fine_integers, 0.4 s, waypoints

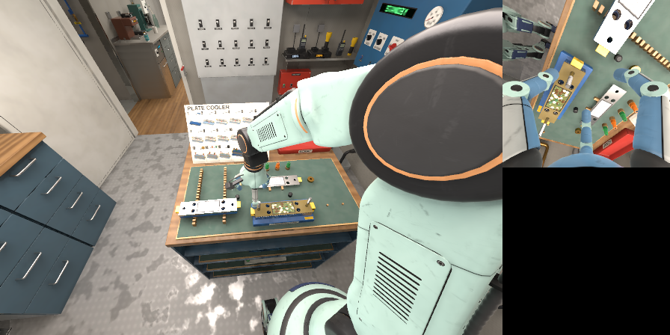R 386 171 151, 0 1 -100, 100 2 0, 92, tips 0 -54 147, 47 27 147, -47 27 147. Base. Head -5 49. Camera 46 204 680, 66 -5 -75, -8 -100 0
38561,17050,15145,-21949,-22352,-146,9224,0,-5423,14665,4677,2694,14667,-4683,2720,14671,0,0,0,-797,8490

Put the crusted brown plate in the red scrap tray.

37200,4962,14093,-22110,-22332,54,9245,0,-5494,14665,4686,2767,14649,-4728,2736,14661,1,-7,0,-800,8490
